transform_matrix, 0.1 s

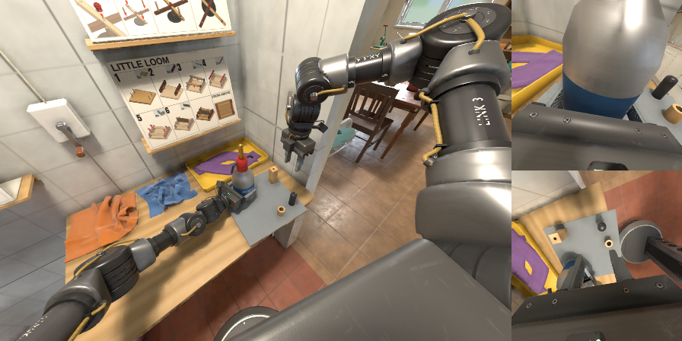R 500 -324 251, 0 0 -100, -99 -17 0, 46. L 615 -175 65, 46 -87 -17, -89 -46 0, 92. Base. Head -22 45. Camera 125 -30 668, 66 -26 -70, -37 -93 0
right matrix: 0.172 -0.985 -0.002 0.500 -0.985 -0.172 0.001 -0.324 -0.002 0.002 -1.000 0.251; gripper: 0.046
left matrix: 0.079 -0.886 0.456 0.615 -0.148 -0.463 -0.874 -0.175 0.986 0.002 -0.168 0.065; gripper: 0.092
base: 0.000 0.000 0.000
head: -0.379 0.781

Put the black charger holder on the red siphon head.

right matrix: 0.170 -0.985 -0.003 0.491 -0.985 -0.170 -0.001 -0.339 0.000 0.003 -1.000 0.210
left matrix: 0.079 -0.886 0.458 0.616 -0.151 -0.465 -0.873 -0.175 0.985 0.000 -0.171 0.064; gripper: 0.080
head: -0.381 0.780
